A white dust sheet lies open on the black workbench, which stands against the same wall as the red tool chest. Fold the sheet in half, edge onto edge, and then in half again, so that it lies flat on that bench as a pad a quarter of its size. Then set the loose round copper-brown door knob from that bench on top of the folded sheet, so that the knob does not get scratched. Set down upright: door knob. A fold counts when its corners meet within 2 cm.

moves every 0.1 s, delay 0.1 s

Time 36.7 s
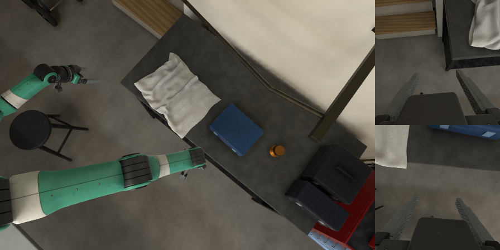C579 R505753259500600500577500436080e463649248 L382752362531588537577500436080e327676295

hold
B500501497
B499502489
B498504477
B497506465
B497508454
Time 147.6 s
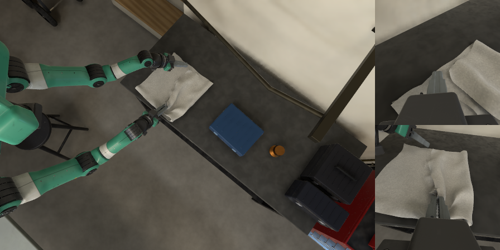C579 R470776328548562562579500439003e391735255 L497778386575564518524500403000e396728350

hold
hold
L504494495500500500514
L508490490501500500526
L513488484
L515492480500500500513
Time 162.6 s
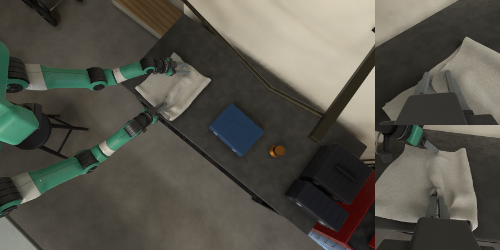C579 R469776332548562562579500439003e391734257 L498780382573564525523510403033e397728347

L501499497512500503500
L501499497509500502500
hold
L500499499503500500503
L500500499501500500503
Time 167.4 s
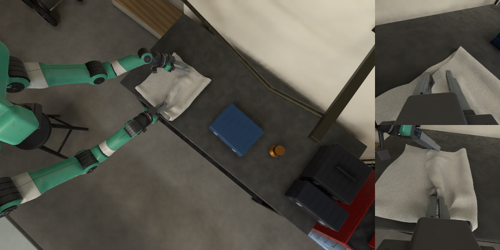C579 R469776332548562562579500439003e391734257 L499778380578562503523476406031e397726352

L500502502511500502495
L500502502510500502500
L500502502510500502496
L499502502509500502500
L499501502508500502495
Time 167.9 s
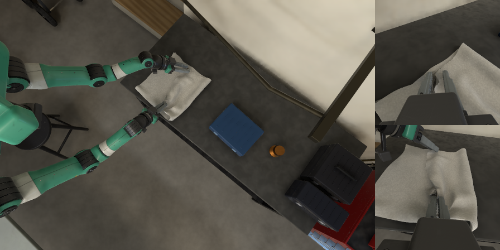C579 R469776332548562562579500439003e391734257 L499779381577563512523490403022e396728350

L499501502507500502500
L499501502505500502496
L499501503
L499501503502500501495
L499500504
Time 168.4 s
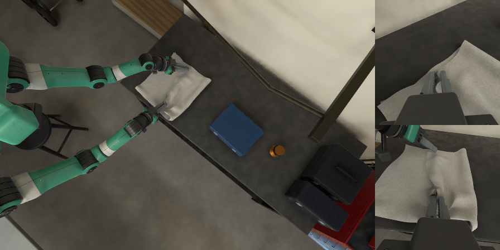C579 R469776332548562562579500439003e391734257 L498779382575564516523496403007e396728349

L499500503500500500495
L499500504
hold
L500500503
L500500503
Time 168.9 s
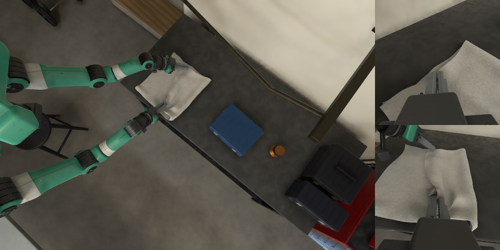C579 R469776332548562562579500439003e391734257 L498779383575564516523497403002e396728350

hold
hold
hold
hold
R496496504497497495500 L497493504496496498500
R492492508494493490500 L494487508491493496500
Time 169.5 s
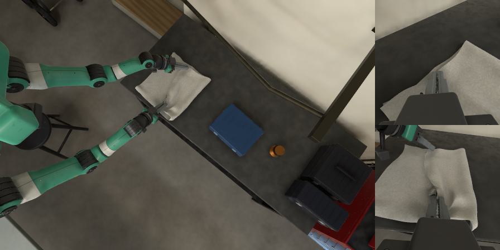C579 R469776332548562562579499439003e391734257 L498779384575564516524496403002e396728350

R487489512492490486500 L491482512487490494500
R486488513491489484500 L490481514485489493500
R486489513490489484500 L491482514484489493500
R486491513490489484500 L491486513484489493500
R486493513490490484500 L491490513483489493500
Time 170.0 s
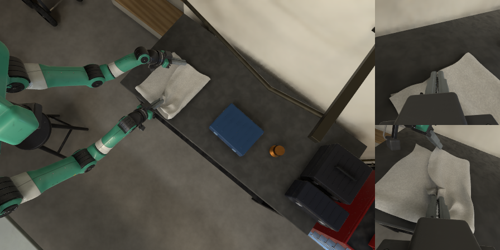C579 R464772337552559562585477452003e387735258 L494772389578560515536476410002e392731352

R486495513489490484500 L491493513483489493500
R486497512489490484500 L491496513482489493500
R487497512489490484500 L491497513482489494500
R487497512489490484500 L491497513482489494500
R487497512488490484500 L492497512481489494500
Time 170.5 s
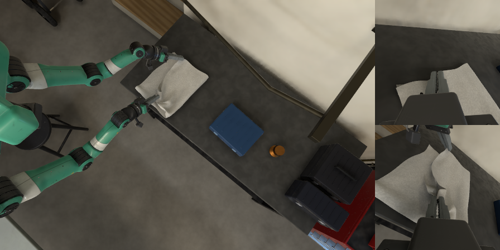C579 R458770342556557561582453468003e383737260 L491770393581557513545453424002e389732354

R487498512488490484500 L492498512481489494500
R487499512488490484500 L492499512481489494500
R488499512488490485500 L492499512481489494500
R487500512488490485500 L491499512481489494500
R488500512488491485500 L491500512481489495500
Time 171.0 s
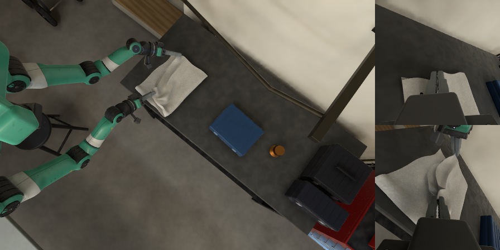C579 R454770346559555559573433488003e379737262 L488770398584553511550432446002e386733356

R488501512487491485500 L491501512481490496500
R488503511487491486500 L492503512481490496500
R488505511486490486500 L492505512481490496500
R488507511486491487500 L493507512480490496500
R487509511486491487500 L492509512480490497500
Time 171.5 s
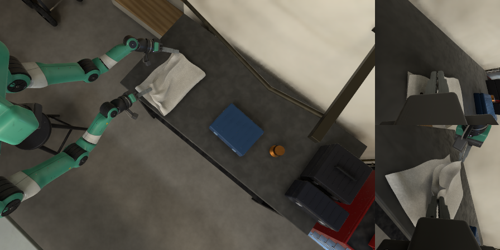C579 R449771350562553557560420509003e377737264 L485771402586551509551419471002e385732359

R488510512486491487500 L492510512480490497500
R488510512486491487500 L493510512481490497500
R491508508490493490500 L494508509
R495505504494496494500 L497505505492496499500
hold
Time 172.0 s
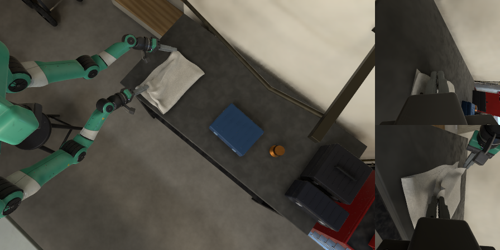C579 R445774354565552555545415528003e375735267 L482774406586550508550414495002e384731362

hold
R500500501
hold
hold
R495501504500502500500 L496502505
R491503507500503500500 L492504510
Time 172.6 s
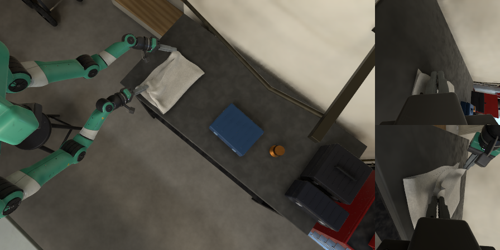C579 R445775354565552555545415528003e375735268 L482775407586550507550414497002e384731362

R487506510500505500500 L488507513
R487507511500505500500 L488510514499500499500
R489508509499505500500 L490513512
R491508507 L492514509
R494506505500502500500 L494511506
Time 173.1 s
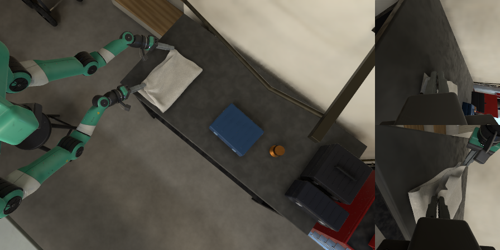C579 R441777358568552551546415526003e373733271 L478778411587549507550413497002e384729365

R496503502500501500515
R499499501500501500510
R500496500500501500519
R501495500
R499495499500500500500
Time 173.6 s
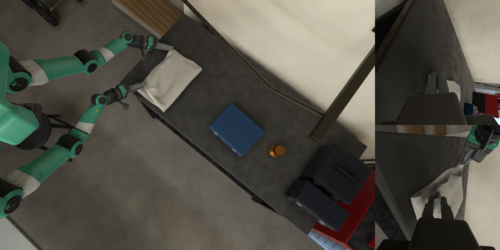C579 R440777359569552550547415525014e373732273 L477780412587549507550413497002e384728367

R490496491
R479497484
R471499479503501503500
R469500479506503505503
R473499483511506509500
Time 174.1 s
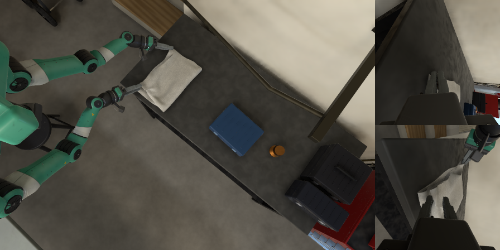C579 R433776353568553551549416523025e368738266 L477780412587549507550413497002e384728367

R478497486514508512500
R482496490516509514500
R486495492516509515504
R489495495517509515500
R491495496517510515500
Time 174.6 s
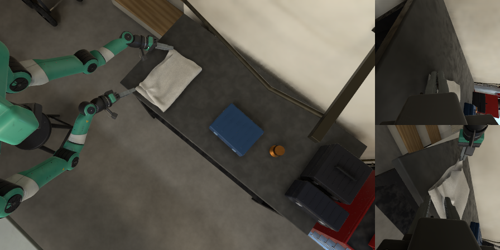C579 R426775349565554553562422503029e365742260 L477780412587549507550413497002e384728367

R494494498517510515500
R496495500516510515503
R498495501516510515500
R498495502516510515500
R498495502516510516500
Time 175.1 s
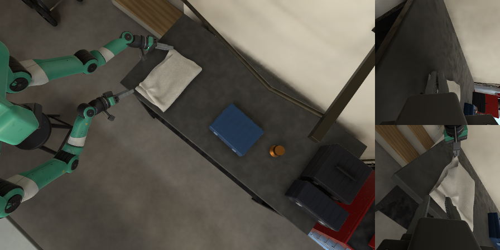C579 R424773349561555557576440476032e364743257 L477780412587549507550413497002e384728367

R499495502516510516503
R499494502516510516500
R500495502516510515500
R500495502516510515500
R500495503516510516503
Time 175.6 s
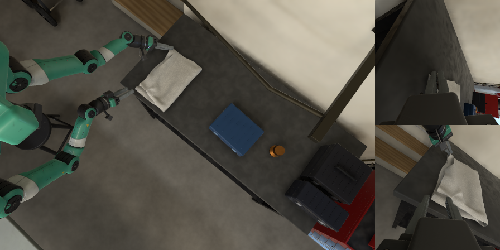C579 R423771350558554561582464455035e365744256 L477780412587549507550413497002e384728367

R501494504516510516500
R501494504515510516500
R502494504515510516500
R502494504515510515500
R502496503511507511500
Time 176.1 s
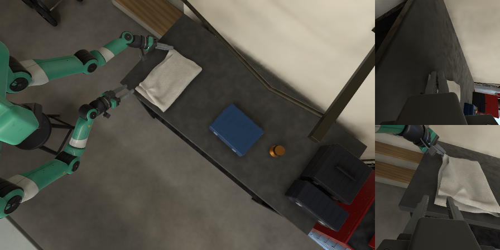C579 R424769351555553564579492439038e366743256 L477780412587549507550413497002e384728367

R501497502507504506505
hold
hold
R500500500500500500497
hold
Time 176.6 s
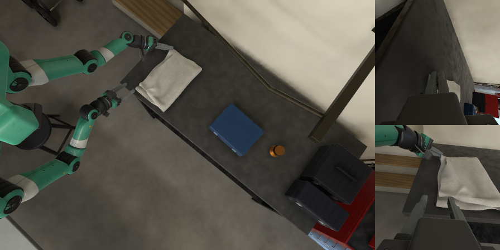C579 R424768351554552566577500436041e366743256 L477780412587549507550413497002e384728367

hold
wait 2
R495508518498503502500
R490516535495506504500
R485523552493508506500
R483523554493509507500
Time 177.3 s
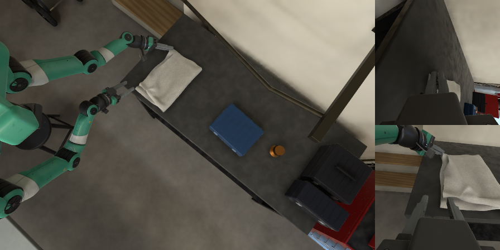C579 R422772359555556561574500433040e367739265 L477780412587549507550413497002e384728367

R486517540494507506500
hold
R496504509
hold
hold
